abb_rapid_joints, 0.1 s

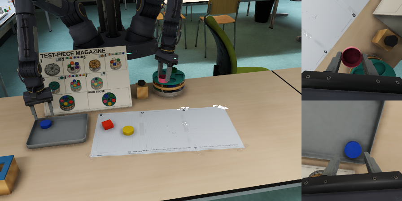R joints 19 53 -11 90 -19 30 -19, 472 -379 61, 0 0 -100, 16 -99 0, 58. L joints 6 38 1 116 -28 22 -45, 427 184 148, 9 -17 -98, -91 -42 -1, 48. Torso joints 580. Base. Camera 1516 -111 722, -83 17 -53, 22 97 -3
T_ROB_R: MoveAbsJ [18.8,52.5,-11.2,90.5,-18.5,29.9,-18.5], vmax, fine, tool0;
T_ROB_R: g_MoveTo 58.1;
T_ROB_L: MoveAbsJ [5.8,38.3,1.4,115.7,-28.3,22.5,-44.8], vmax, fine, tool0;
T_ROB_L: g_MoveTo 47.6;
Set_torso [580.5];
Set_base [0.0,0.0,0.0];

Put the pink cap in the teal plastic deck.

T_ROB_L: MoveAbsJ [6.9,35.1,1.0,122.7,-30.6,19.6,-47.1], vmax, fine, tool0;
T_ROB_L: g_MoveTo 43.9;
